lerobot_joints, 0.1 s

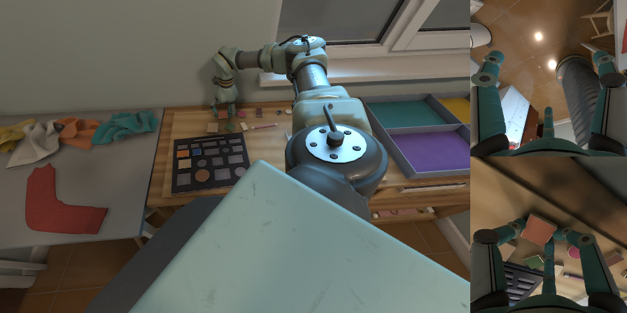R joints 75 67 -93 73 -115 85 -60, 475 -538 27, 0 1 -100, -74 -67 0, 36, tips 0 -48 147, 12 9 145, -12 9 145. L joints 131 70 -111 86 -131 138 -83, 426 510 343, -1 0 -100, 70 -71 0, 142, tips 0 82 147, 71 -41 147, -71 -41 147. Torso joints 355. Base. Head -53 55. Camera 68 -57 598, 34 -45 -82, -80 -60 0
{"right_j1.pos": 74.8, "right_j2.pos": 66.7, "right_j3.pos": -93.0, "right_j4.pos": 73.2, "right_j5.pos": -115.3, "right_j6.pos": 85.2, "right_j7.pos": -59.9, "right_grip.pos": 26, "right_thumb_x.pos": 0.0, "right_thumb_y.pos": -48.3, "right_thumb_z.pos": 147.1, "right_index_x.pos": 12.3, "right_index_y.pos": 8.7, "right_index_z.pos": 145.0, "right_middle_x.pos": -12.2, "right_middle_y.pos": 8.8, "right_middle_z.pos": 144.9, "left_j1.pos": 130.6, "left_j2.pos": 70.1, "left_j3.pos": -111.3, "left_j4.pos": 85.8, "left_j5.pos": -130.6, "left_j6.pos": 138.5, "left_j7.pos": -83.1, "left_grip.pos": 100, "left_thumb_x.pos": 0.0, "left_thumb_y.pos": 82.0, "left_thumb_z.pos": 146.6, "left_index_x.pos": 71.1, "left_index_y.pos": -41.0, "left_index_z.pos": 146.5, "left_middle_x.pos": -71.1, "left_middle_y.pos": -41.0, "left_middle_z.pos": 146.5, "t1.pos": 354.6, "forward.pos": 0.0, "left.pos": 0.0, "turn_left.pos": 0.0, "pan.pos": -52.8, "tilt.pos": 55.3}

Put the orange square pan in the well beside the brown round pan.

{"right_j1.pos": 74.7, "right_j2.pos": 66.7, "right_j3.pos": -93.0, "right_j4.pos": 73.2, "right_j5.pos": -115.4, "right_j6.pos": 85.2, "right_j7.pos": -59.9, "right_grip.pos": 15, "right_thumb_x.pos": 0.0, "right_thumb_y.pos": -36.1, "right_thumb_z.pos": 145.6, "right_index_x.pos": 13.4, "right_index_y.pos": 1.9, "right_index_z.pos": 143.6, "right_middle_x.pos": -12.2, "right_middle_y.pos": 1.8, "right_middle_z.pos": 142.9, "left_j1.pos": 130.7, "left_j2.pos": 70.1, "left_j3.pos": -111.3, "left_j4.pos": 85.8, "left_j5.pos": -130.6, "left_j6.pos": 138.5, "left_j7.pos": -83.1, "left_grip.pos": 100, "left_thumb_x.pos": 0.0, "left_thumb_y.pos": 82.0, "left_thumb_z.pos": 146.6, "left_index_x.pos": 71.1, "left_index_y.pos": -41.0, "left_index_z.pos": 146.5, "left_middle_x.pos": -71.1, "left_middle_y.pos": -41.0, "left_middle_z.pos": 146.5, "t1.pos": 354.6, "forward.pos": 0.0, "left.pos": 0.0, "turn_left.pos": 0.0, "pan.pos": -52.8, "tilt.pos": 55.3}
